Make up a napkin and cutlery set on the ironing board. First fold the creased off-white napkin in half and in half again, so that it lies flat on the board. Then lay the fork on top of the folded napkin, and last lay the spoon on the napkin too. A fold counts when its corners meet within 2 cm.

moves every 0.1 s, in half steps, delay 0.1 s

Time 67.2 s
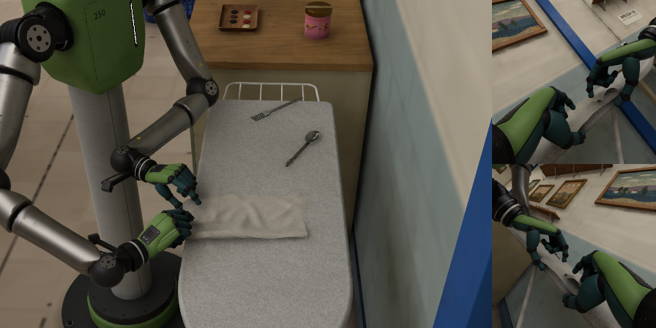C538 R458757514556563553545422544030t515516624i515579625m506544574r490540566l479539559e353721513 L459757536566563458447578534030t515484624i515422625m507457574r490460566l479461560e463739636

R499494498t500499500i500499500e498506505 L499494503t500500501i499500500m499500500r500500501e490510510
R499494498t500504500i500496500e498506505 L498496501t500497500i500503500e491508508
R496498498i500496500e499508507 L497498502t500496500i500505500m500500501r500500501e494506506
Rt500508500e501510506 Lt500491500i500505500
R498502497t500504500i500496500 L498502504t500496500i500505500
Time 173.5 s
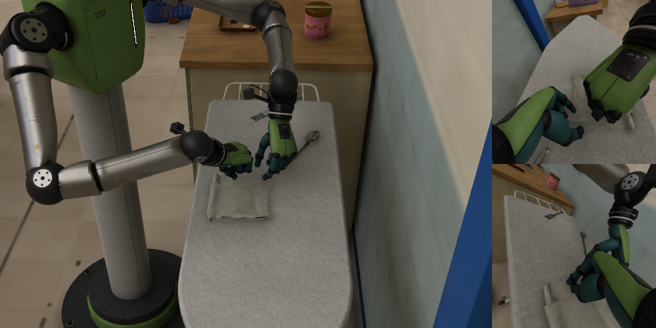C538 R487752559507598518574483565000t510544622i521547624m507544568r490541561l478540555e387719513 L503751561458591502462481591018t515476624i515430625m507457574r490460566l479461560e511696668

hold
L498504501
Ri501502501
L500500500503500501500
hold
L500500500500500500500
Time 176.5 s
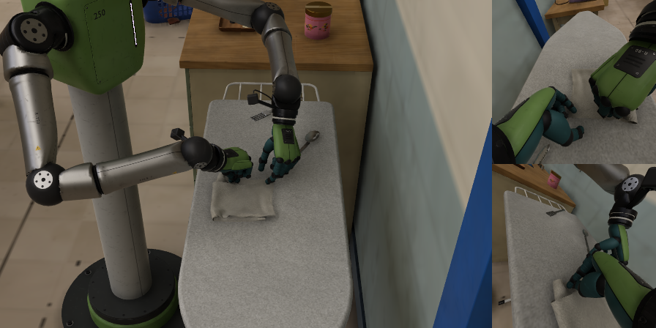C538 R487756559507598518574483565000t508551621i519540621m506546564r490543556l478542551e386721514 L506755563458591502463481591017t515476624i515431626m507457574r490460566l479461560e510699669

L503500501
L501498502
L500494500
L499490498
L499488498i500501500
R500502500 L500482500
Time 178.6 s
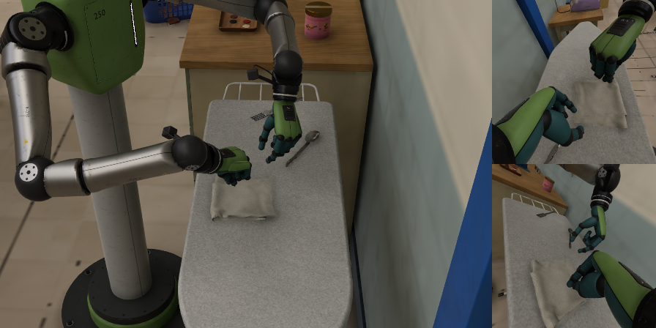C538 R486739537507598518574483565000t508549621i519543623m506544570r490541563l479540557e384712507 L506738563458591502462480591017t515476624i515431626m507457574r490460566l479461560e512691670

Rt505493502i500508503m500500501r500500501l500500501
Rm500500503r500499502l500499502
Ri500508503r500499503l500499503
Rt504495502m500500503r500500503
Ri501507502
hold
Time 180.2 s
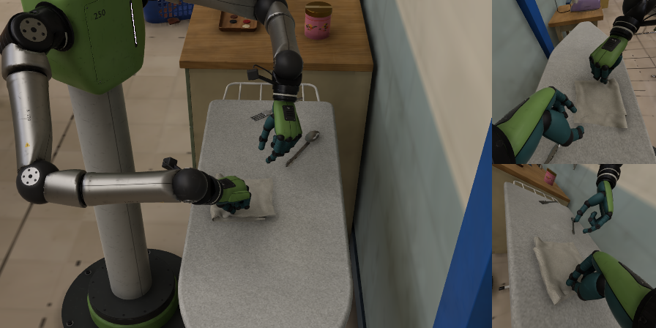C538 R485754528507598518574483565000t509548621i521545623m506544568r491541561l479540555e384716510 L506738563458591502462480591017t515476624i515431626m507457574r490460566l479461560e512691670

R479504500t503503499i501495498
R479502500t505509497i501488495m500500499r499501498l500501499
R481500499t505511496m500500497l500501498
R488500500t505510497i501490495r500500497
R496502500m500500497r500501497l500501498
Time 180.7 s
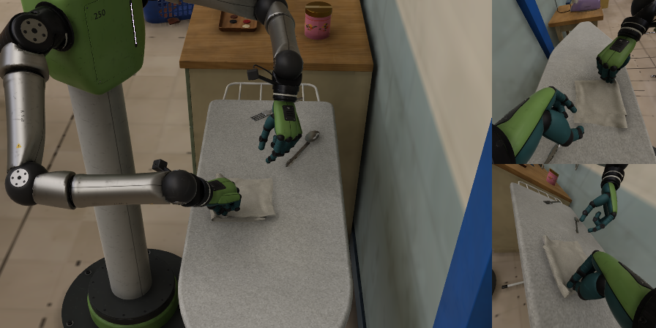C538 R479755528507598518574483565000t508550620i518541622m506544566r490541559l478541553e378716509 L506738563458591502462480591017t515476624i515431626m507457574r490460566l479461560e512691670

Rm500500497l500501498
Rt508510497m500501497
Ri502492496r500501499
R497500499
R493500499t509510497
R490502499i502491495
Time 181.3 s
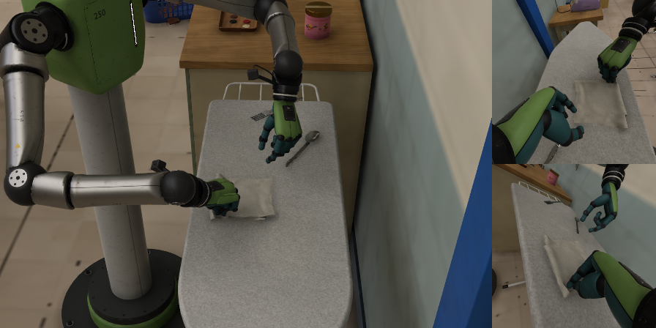C538 R479755528507598518574483565000t508550621i519540622m506546563r490543556l478542551e377716509 L506738563458591502462480591017t515476624i515431626m507457574r490460566l479461560e512691670

R488502500
R491500500
R496500500
hold
hold
R498500501
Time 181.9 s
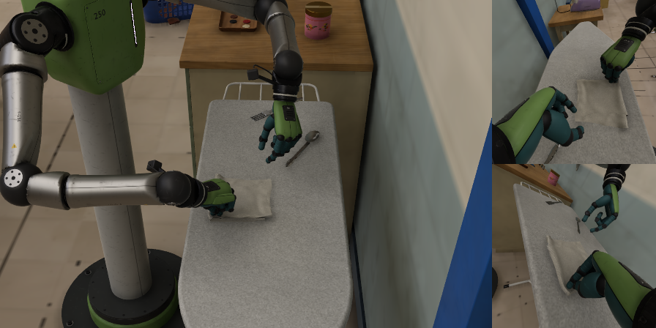C538 R477755528507598518574483565000t508550621i519539621m506546563r490543556l478542551e375716508 L506738563458591502462480591017t515476624i515431626m507457574r490460566l479461560e512691670

R496500500
hold
R498496501e497492495
R500492500
R500486500
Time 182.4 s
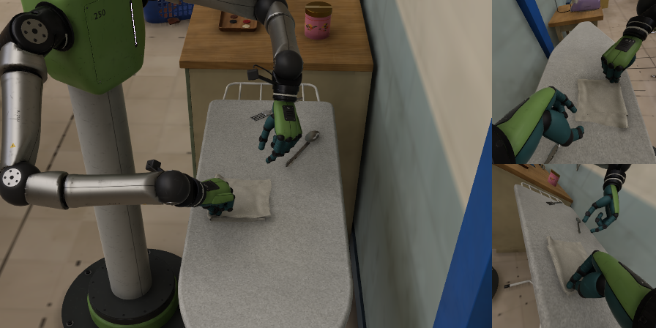C538 R476754528507598518574483565000t508550621i519539621m506546563r490543556l478542551e374715508 L506738563458591502462480591017t515476624i515431626m507457574r490460566l479461560e512691670

R500482500
R502478499
R502470499
R500462500
R500458500i501495498
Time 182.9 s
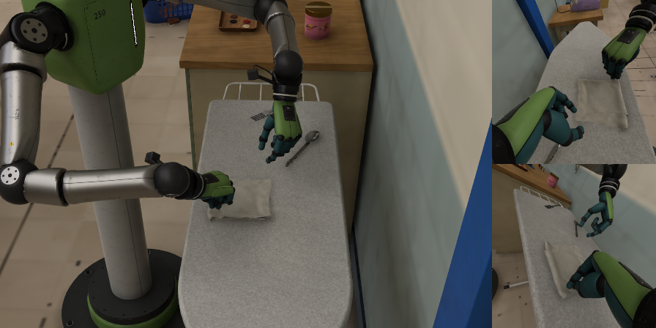C538 R476748528507598518574483565000t508550621i519539621m506546563r490543556l478542551e374713507 L506738563458591502462480591017t515476624i515431626m507457574r490460566l479461560e512691670

R500460500t508506498i500498499m500500498r499501498l500501499
R500474500t507492504i499511503m500499499r500501499l500500499
Ri499511503m500498504r500499503l501498503
Rt507497503i500506502m500498507r500498506l501498505
Rt506498502i500505502m500499505r500498505
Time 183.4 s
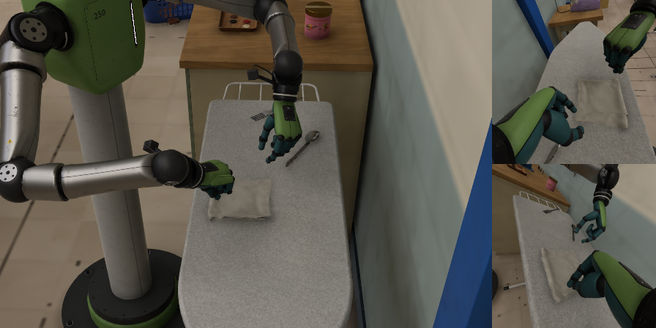C538 R476741528507598518574483565000t508548622i519543621m506544564r490542557l478541552e375711505 L506738563458591502462480591017t515476624i515431626m507457574r490460566l479461560e512691670

hold
Ri501504502 Lt500504501i499495501
Rt505498501 Lt500515502i499484501
Lt500523502i499472500
Lt500530498i500471497
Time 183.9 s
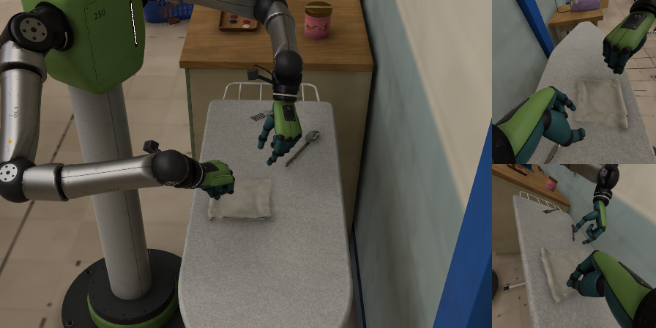C538 R476741528507598518574483565000t509549622i520543622m506544567r490541561l478540555e375711505 L506738563458591502462480591031t515485626i514420627m507457574r490460566l479461560e512691670

Ri501504502 Lt500522497i501481497
Lt500514497i501491498
Rt503497501
hold
L501500502t500498501i500501501
R495498498500502500500t502497501i501504502 L502500508499498498500t500496501i500504501l500500499
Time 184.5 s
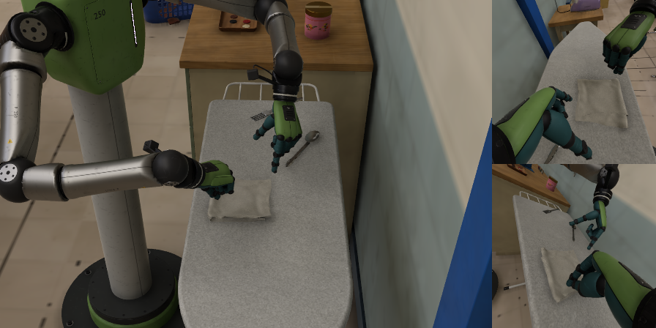C538 R476741528507598518574483565000t509549622i520543622m506544567r490541561l478540555e375711505 L506738563458591502462480591071t515512623i515396624m506457574r490460566l479461560e512691670

R490494499 L503500517501498497500t500498501i500502501l501500500
R485490497501504497500 L502502531500498496500t500498501i500503501e504490532
R479488496501506497500i501504501 L505502545501496493500t500497500i500503500
R470484496499508498500 L508502558501496490500t500497501i500503501
R467482498499508498500 L507502565501496490500t500492502i500507501m500500499r500500499l500500499
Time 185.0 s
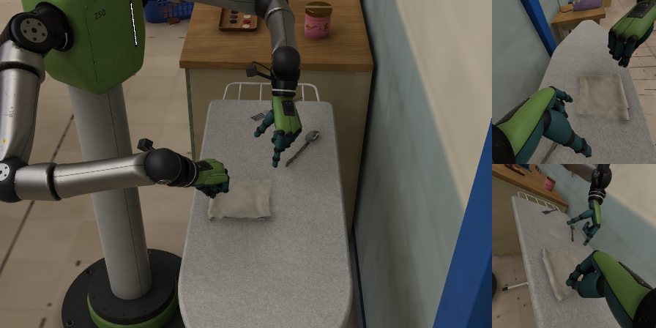C538 R473739527509598518576482563000t509549622i521544623m506544568r490541561l478540555e370710504 L507739570461592501460482590065t515509624i515401626m506457574r490460566l479461560e513690677

R466482496500508496500t501497501 L507502569501496490500t500496500i500504499m500500501r499500500l499500500
R466482496500508496500 L507502569501496490500t500496499i500502499
R467480494499508498500 L507504569501494490500t500500499i500501499m500500501r500500501
R467480494499508498500 L507504569501494490500t500498500i500505498l501500500
R466482496501508497500 L509502568501496490500t500495500i500506498l501500500
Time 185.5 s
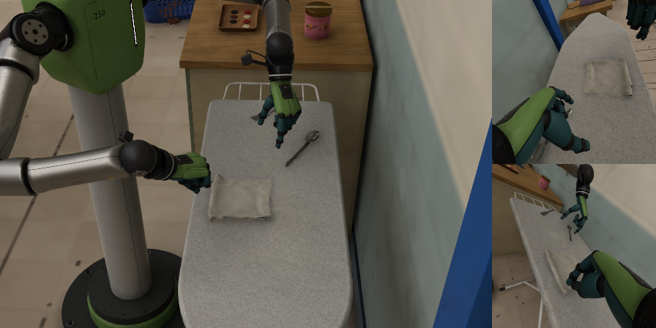C538 R464734526513598516580480557000t509548622i521545623m506544568r490541561l478540555e358706503 L510739588470596500454485588055t515501625i515406625m506457575r490460566l478461560e511688695

R466482496501508497500 L508502567501496490500t500495499i500506493
R466482496499508498500i501502501 L506504568501496490500t500494496
R465480495499510498500 L507504569501496490500i500504492e476480567
R465480495501510497500 L507502569501496490500t500496493
R467482494501508497500 L509502568500494488500t500497494i500505493
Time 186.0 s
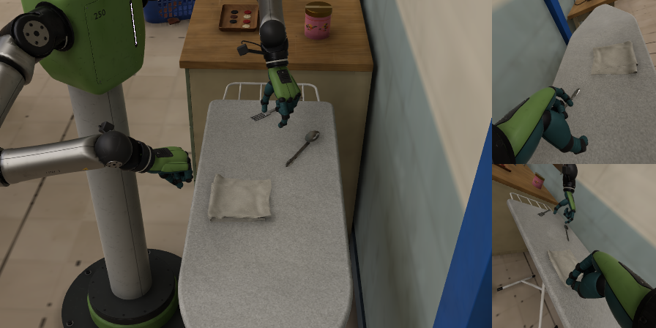C538 R455729525517598514584479550000t509548622i522546623m506544568r490541561l478540555e345698502 L512740607480598500449490585043t515494622i515415618m506457575r490460566l479461560e506685714

R468482495501508497500 L507504569501494490500t500495491i500503494
R466482496499508498500t502499501i500501501 L507504569501496490500t500495492i501504494
R466480496498508497500 L506504568501496490500t500495493i500503497
R467480494500508496500 L507504569501494490500t501495494i501505498
R468482495501508497500 L508504567501494490500
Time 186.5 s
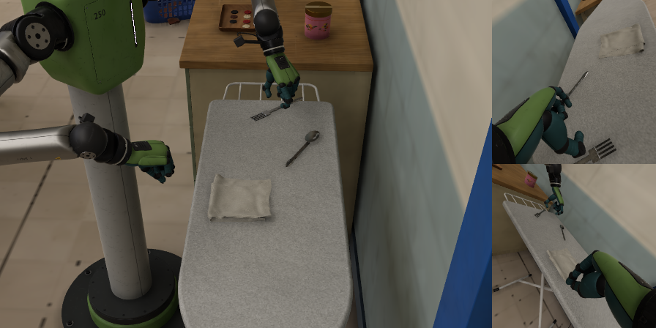C538 R446724524520597512587476544000t510547623i522547624m506544568r490541561l478540555e332686503 L515741625490599499444495583033t515487610i516422608m506457575r490460566l479461560e496680731

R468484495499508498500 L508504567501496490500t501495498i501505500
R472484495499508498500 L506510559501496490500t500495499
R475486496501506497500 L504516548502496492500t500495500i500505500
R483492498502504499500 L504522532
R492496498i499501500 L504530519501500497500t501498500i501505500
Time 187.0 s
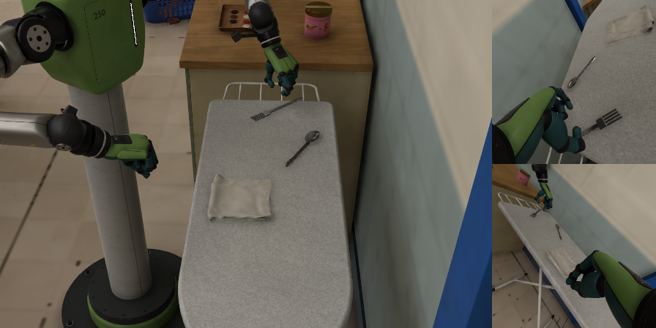C538 R438719522524597510589474538000t510547623i522547624m506544568r490541561l478540555e323667506 L517743642499600500440499580022t516479606i517428608m506457575r490460566l479461560e485675743

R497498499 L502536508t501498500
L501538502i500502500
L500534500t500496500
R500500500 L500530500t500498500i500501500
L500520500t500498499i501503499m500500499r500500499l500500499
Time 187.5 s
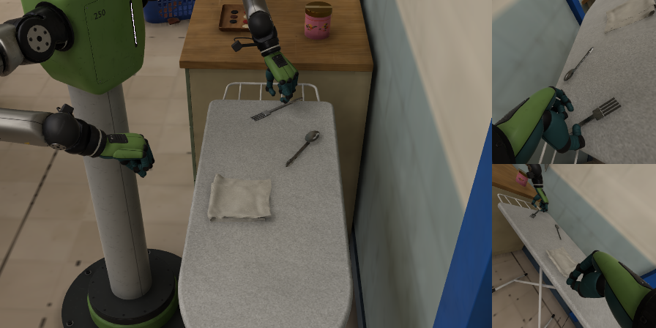C538 R437719522524597510589474537000t509547623i521547624m506544568r490541561l478540555e322665507 L517752644500600500440500580016t517476606i517433608m506457575r490460566l479461560e485676743

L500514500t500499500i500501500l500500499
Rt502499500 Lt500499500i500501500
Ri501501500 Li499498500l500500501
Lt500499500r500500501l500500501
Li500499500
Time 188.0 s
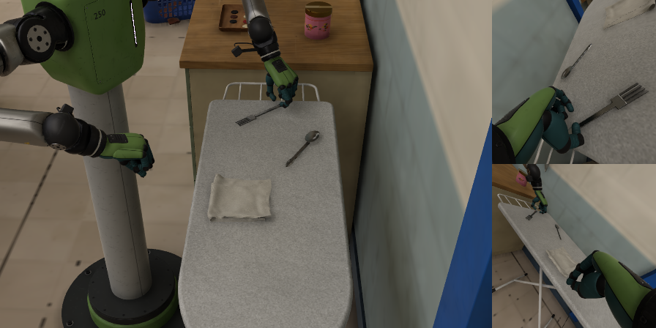C538 R437719522524597510589474537000t509547622i521547624m506544568r490541561l478540555e322664507 L517755644500600500440500580013t517473606i517434607m507457574r490460565l479461559e485677742

L499500498
L487500494
L473500485
L459500477
L450500473
L454500476
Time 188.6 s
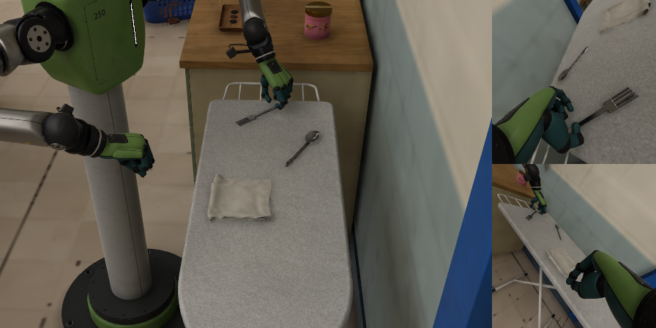C538 R437719522524597510589474537000t510547622i522547623m506544568r490541561l478540555e322664507 L512755642500600500440500580012t517472606i517433607m507457574r490460566l478461560e486678741

L467500482
L482500489
hold
hold
hold
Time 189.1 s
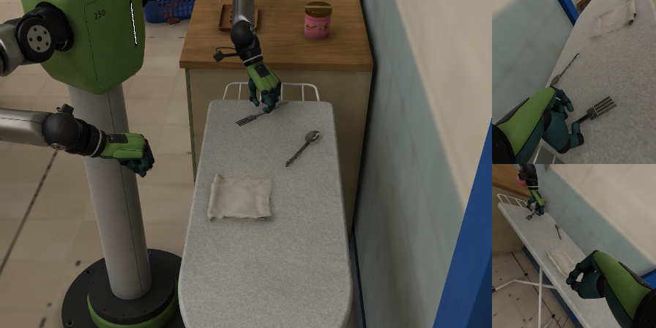C538 R437719522524597510589474537000t510547622i522547623m506544568r490541561l478540555e322664507 L505755638500600500440500580012t517472606i517433607m507457574r490460566l478461560e488681739

L500504500
L500510500
L500514500
L500516500
L500516500
Rt502499501 L500514500
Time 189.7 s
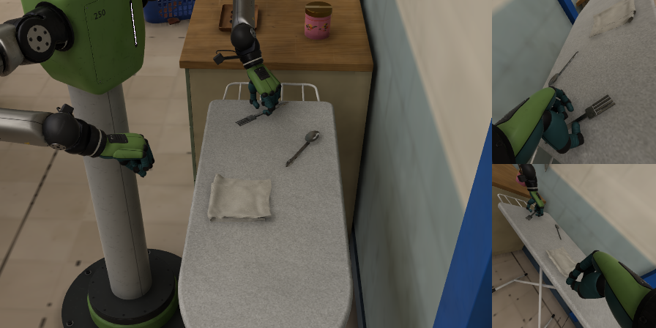C538 R437719522524597510589474537000t510547622i522547623m506544568r490541561l478540555e322664507 L505758637500600500440500580012t517472606i517433607m507457574r490460566l478461560e489682739

L500510500
hold
Ri499500500 L500502500
L500502500
L500502500t500495500i500505500
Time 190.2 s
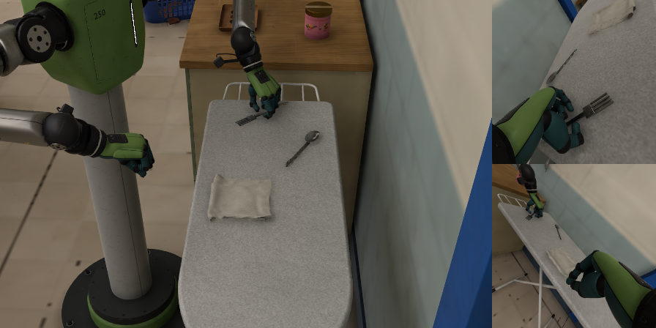C538 R437719522524597510589474537000t510547623i522547624m506544568r490541561l478540555e322664507 L505760637500600500440500580012t517472606i517433607m507457574r490460566l478461560e489683738

hold
hold
Li501505500m500500501
Ri501500500
Lt501499500i501505500
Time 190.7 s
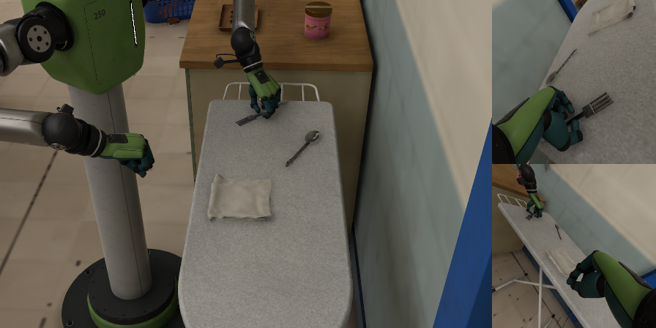C538 R437719522524597510589474537000t509547623i521547623m506544568r490541561l478540555e322664507 L505761637500600500440500580005t517468606i518439608m507457574r490460566l478461560e489683738

Rt502499500 Lt500497500i500505500
Lt500497500i500505500
Lt500496500i500505500
Ri500501501 Lt500501499i500501499
L500502500t501498498i501503498m500500498r500500498l500500499
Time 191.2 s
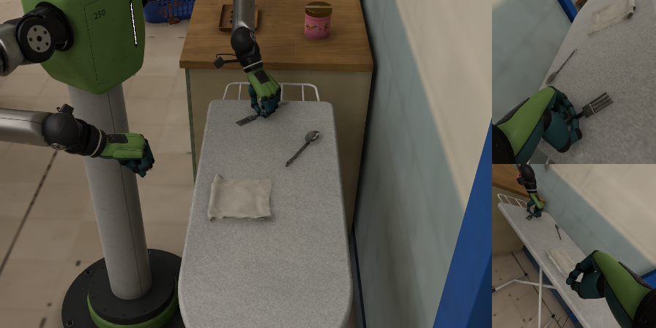C538 R437719522524597510589474537000t510547622i522547623m506544568r490541561l478540555e322664507 L505760637500600500440500580000t517466607i519445609m507457575r490460566l478461560e489683738

Lt501497497i501504497m500500497r500500497l501500497
L500502500t501496498m500500497
Lm500500497r500500497l501499497
L500504500m500500497r500500497l501500497
Lm500500497r500500497
L500502500m500500497r500500497l500500498
hold
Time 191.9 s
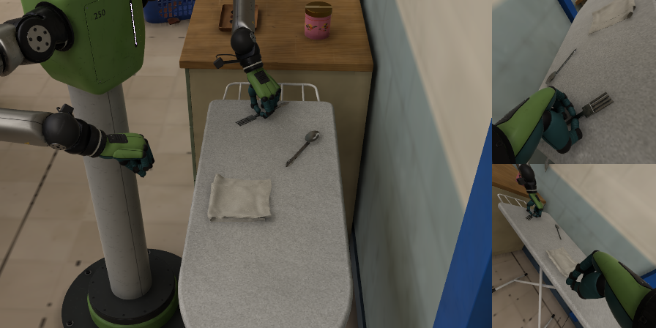C538 R437719522524597510589474537000t510547622i522547624m506544568r490541561l478540555e322664507 L505761637500600500440500580000t518466606i519445608m507457569r490460561l479461555e489683738

Lt500496498m500500497r500499498l500499498
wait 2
L500500500500496500500m500499499r499499499l500499499
L500500500500490500500
L501498502500482500500
L499498503500474500500
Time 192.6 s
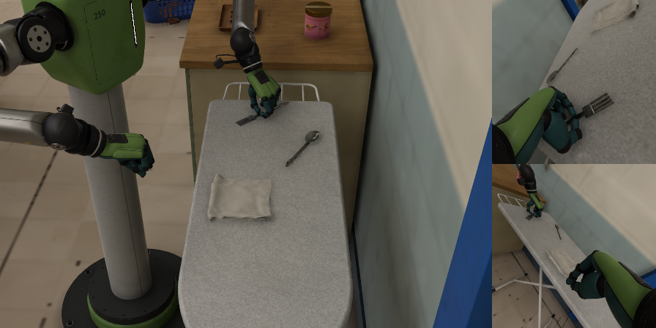C538 R437719522524597510589474537000t510547622i522547624m506544568r490541561l478540555e322664507 L505761637500600500437500578000t518466606i519445608m507456565r490459558l479459552e489683738

L498496501500468500500
L499494498500464500500
L500494500500462500500
L500494500500462500500
Rt502500501 L500494500499462498500
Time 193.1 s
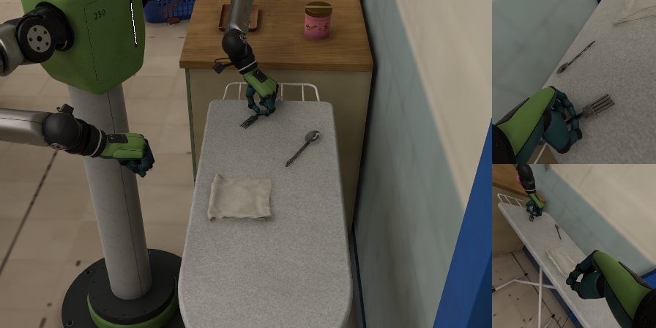C538 R437719522524597510589474537000t510547622i522547624m506544568r490541561l478540555e322664507 L504760638500600500417500556000t518466606i519445608m507456565r490459558l479459552e491688735

L498494501500462500500
Ri499500500 L498496501500462500500
L500494500500462500500
L499490494500464500500
L498484485500470500500e524522457
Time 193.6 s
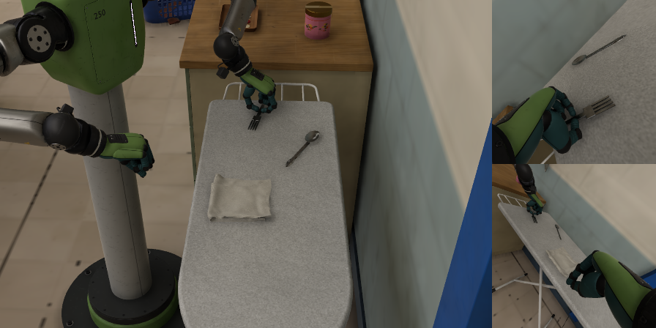C538 R437719522524597510589474537000t509547623i521547624m506544568r490541561l478540555e322664507 L504758638500600499403500523000t518466606i519445608m507456565r490459558l479459552e494694728

L497474470500478500500
Ri501500500 L496464456502486499500
L495454443503492501500
L496446433
L495444427500500500500
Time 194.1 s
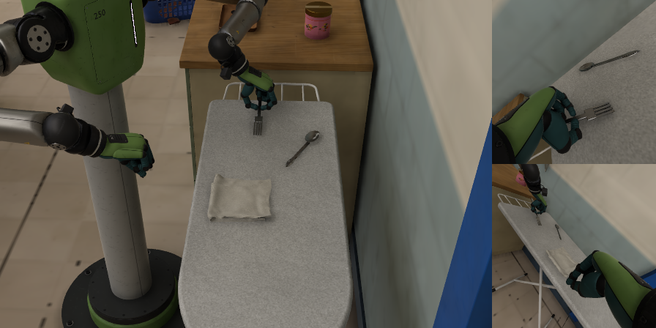C538 R437718522524597510589474537000t509547623i522547624m506544568r490541561l478540555e322664507 L503750629500600500400500505000t518466606i519445608m507456565r490459558l479459552e501701713

L494446425
L494450421e530496403
L493458414e532470399
L492470405e532450394
L494482400e527438393
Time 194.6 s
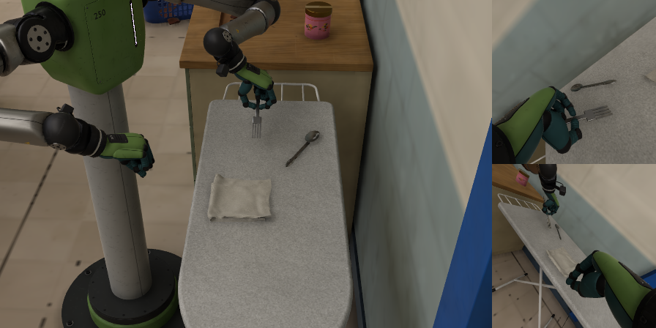C538 R437719522524597510589474537000t510547623i522547624m506544568r490541561l478540555e322665507 L502736608501600500400501505000t518466606i519445608m507456565r490459558l479459552e509700688

L494490396e517434392
L493492391498500501500e507430390
L492494389e497434394
L493494391e484458399
L493494391e474482402
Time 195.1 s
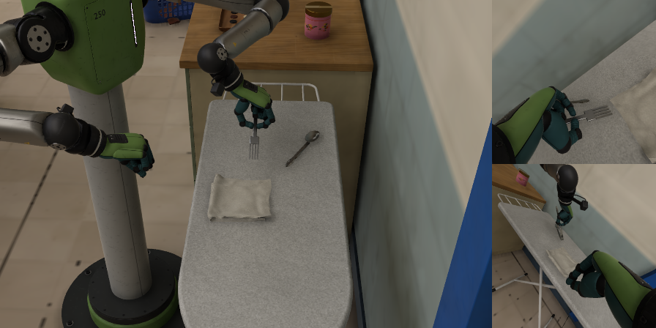C538 R437719522524597510589474537000t510547623i522547624m506544568r490541561l478540555e322665507 L500733579500600500400500504000t518466606i519445608m507456565r490459558l479459552e512683657

L493496391e464494405
Ri499500500 L493498394e460498410
L491502399e457500416
L495514418
L498528439
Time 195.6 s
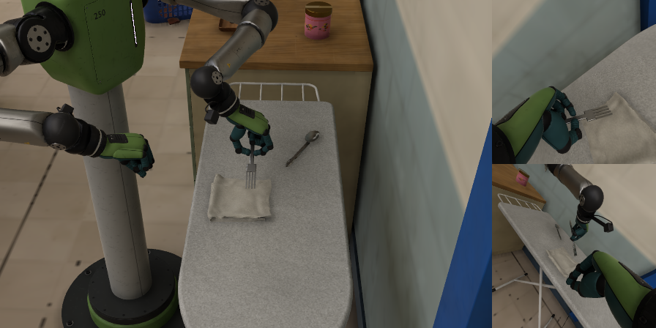C538 R437719522524597510589474537000t510547623i521547624m506544568r490541561l478540555e322665507 L498733550500600500400500504000t518466606i519445608m507456565r490459558l479459552e503680632

L497546463
L499556482
Ri501500500 L500558496
L502552499
L500538500
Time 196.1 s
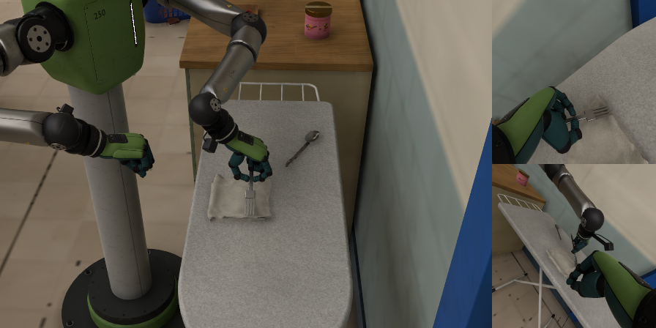C538 R437719522524597510589474537000t509547623i521547624m506544568r490541561l478540555e322664507 L497744541500600500400500504000t518466606i519445608m507456565r490459558l479459552e496686624

L501524502
L499512503
Le502494499
hold
hold
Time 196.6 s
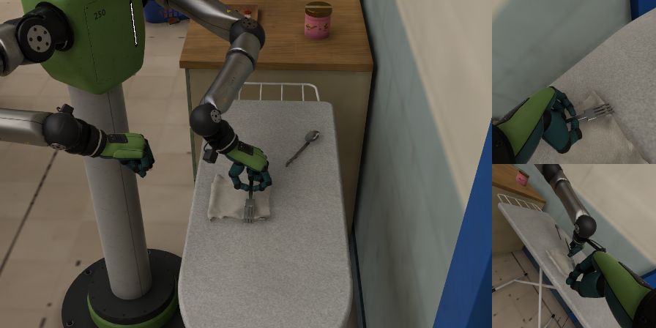C538 R437719522524597510589474537000t510547623i522547624m506544568r490541561l478540555e322664507 L497751541501600499400501505000t518466606i519445608m507456565r490459558l479459552e495689624

hold
hold
L500504500
L500510500
Ri499500500 L500512500
L500510500e496516500
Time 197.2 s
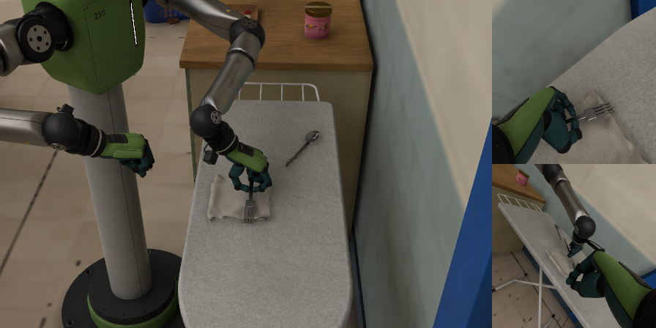C538 R437719522524597510589474537000t510547623i522547624m506544568r490541561l478540555e322664507 L497752541500600499400500505000t518466606i519445608m507456565r490459558l479459552e495689624

L500510500e495522503
L500512500e495522503
L502512499e496516500
L500512500
L500510500
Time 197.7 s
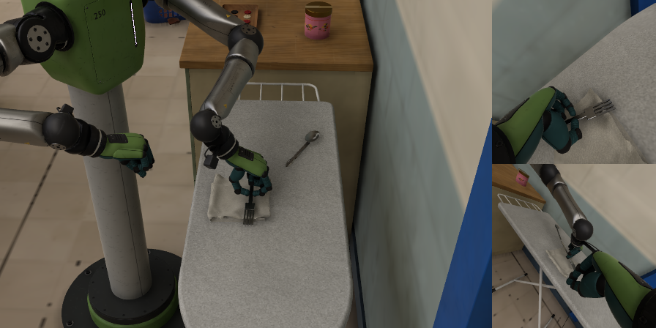C538 R437719522524597510589474537000t509547623i521547624m506544568r490541561l478540555e322664507 L497755541500600499400500505000t518466606i519445608m507456565r490459558l479459552e494694625

L500510500
Ri501500500 L500510500
Rt502499500 L500510500
L500512500
L500512500
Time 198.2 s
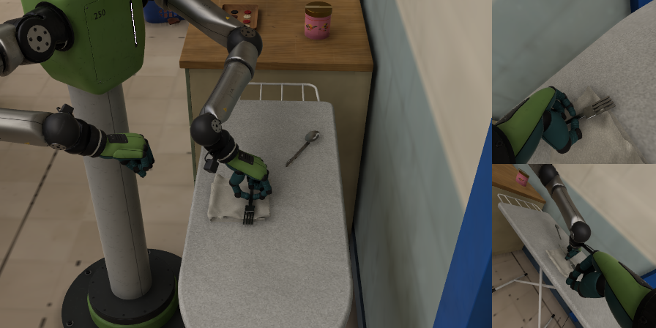C538 R437719522524597510589474537000t510547623i522547624m506544568r490541561l478540555e322664507 L497758541501600499400501505000t518466606i519445608m507456565r490459558l479459552e494695625

L500512500
L500510500
L500508500
hold
L500500500
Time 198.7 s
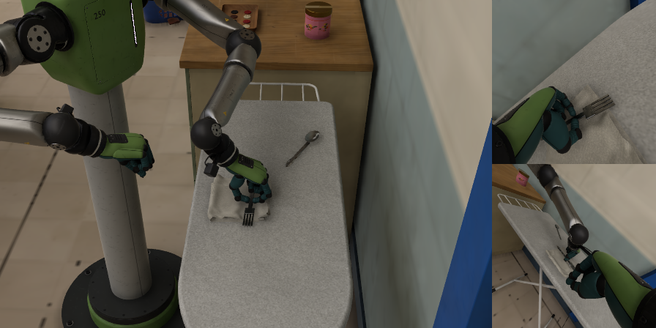C538 R437719522524597510589474537000t510546623i522547624m506544568r490541561l478540555e322664507 L497760541501600499400501505000t518466606i519445608m507456565r490459558l479459552e493697625

hold
Rt502500500
hold
Ri499501500
hold
Lr500499499
Lt500496499m500500501r500500501l500500501
Lt500498499i500499499m500501506r500501504l500500503
Lt500499500i499496500m500502508r500503505l501503505
Lt500501500i499495500m500502505r500501507l501502506
Ri501500500 Lt500501500m500500503l500501504
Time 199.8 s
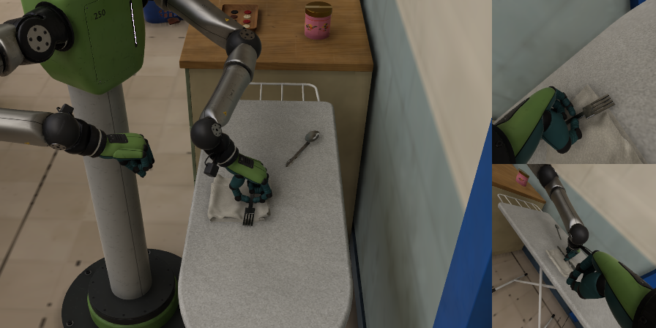C538 R437719522524597510589474537000t510547622i521547624m506544568r490541561l478540555e322664507 L497760541500600499400500505000t518465606i519444607m507457570r490460561l478460555e493697625

Rt502499500 Lt500502500m499499502l500500502
L500498500t500502500i500498500l500500501
Lt500502500
hold
Lt500502500i499498500
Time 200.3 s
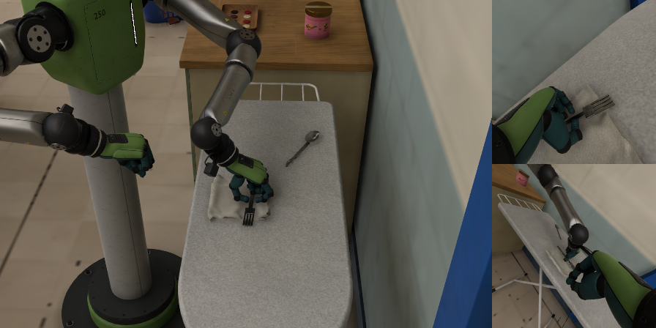C538 R437719522524597510589474537000t510546622i522547624m506544568r490541561l478540555e322664507 L497760541500600499400501505005t517468606i518438608m506457574r490460566l479461559e493697625

Lt500503500i499497500
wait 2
Lt500502501i500498500
Rt502500501 L500498500
L500494500t500502500i500498500
L500482500
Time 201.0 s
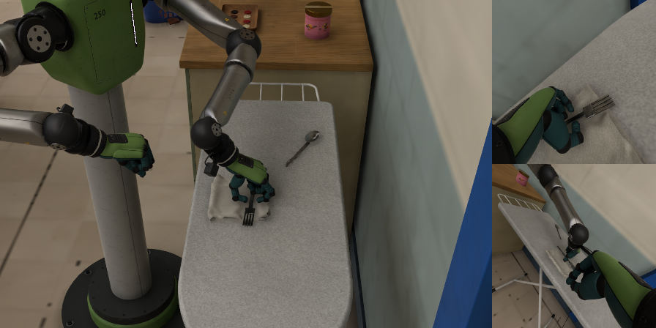C538 R437719522524597510589474537000t510546622i522547624m506544568r490541561l478540555e322664507 L497760541501600499400501505011t517471607i518434608m506457574r490460566l479461559e493697625

Ri499500500 L500468500
L500450500
L498440501
L500444500
Rt502500500 L500458500
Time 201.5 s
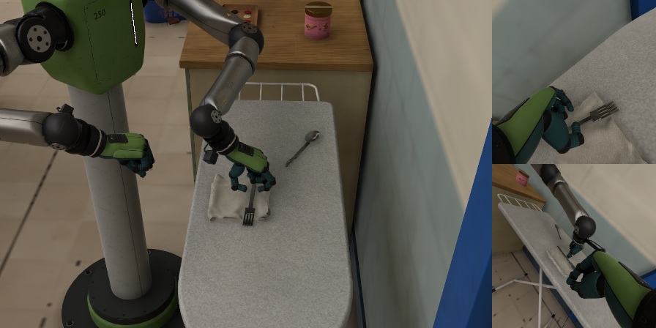C538 R437719522524597510589474537000t510546623i521547624m506544568r490541561l478540555e322664507 L497749541501600499400501505012t518472606i518433608m506457574r490460566l479461559e495693625

L500478500
hold
L500500500
Ri501500500
hold
L505500509501502502500e509492508
L514500520501506502500
